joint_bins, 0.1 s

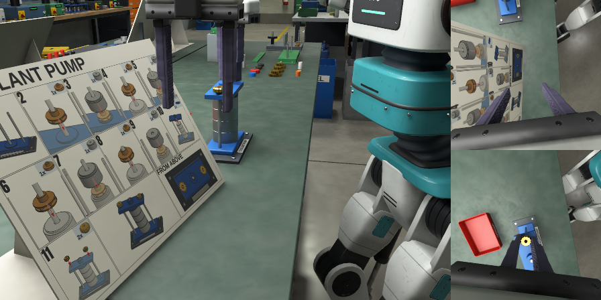R joints 105 33 -90 104 -76 95 -152, 425 -119 160, 0 0 -100, -68 73 0, 26. L joints 113 37 -103 74 -73 96 -76, 543 248 196, 0 0 -100, -92 38 -1, 80. Torso joints 354. Base. Camera 613 889 363, -16 -92 -36, -98 17 0

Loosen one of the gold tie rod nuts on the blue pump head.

128 128 128 128 128 128 129 81 128 128 128 128 128 128 128 159 128 128 128 128
